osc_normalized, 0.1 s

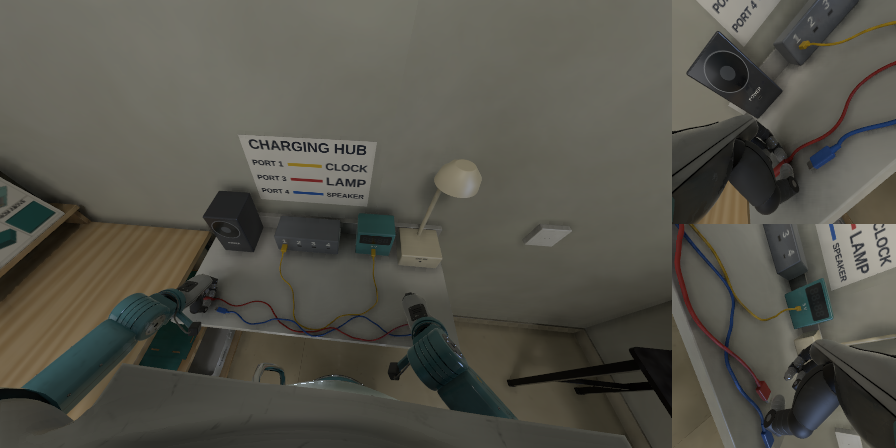R 316 -185 33, 12 -42 -90, 96 27 0, 15, tips 17 26 106, 17 68 107, 6 44 74. L 314 393 -5, 1 7 -100, -100 -1 -1, 0, tips 18 -35 106, 19 -56 106, 7 -45 63. Base. Camera 116 8 631, 63 7 -77, 11 -99 0

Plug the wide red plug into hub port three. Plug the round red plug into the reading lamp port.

[-0.002, 0.004, -0.017, 0.000, 0.000, 0.000, 0.68, 0.000, 0.000, 0.000, 0.000, 0.000, 0.000, 0.000, 0.000, 0.000, 0.000, 0.000, 0.000, 0.000, 0.000, 0.000, 0.99, 0.000, 0.000, 0.000, 0.000, 0.000, 0.000, 0.000, 0.000, 0.000, 0.000, 0.000, 0.000]
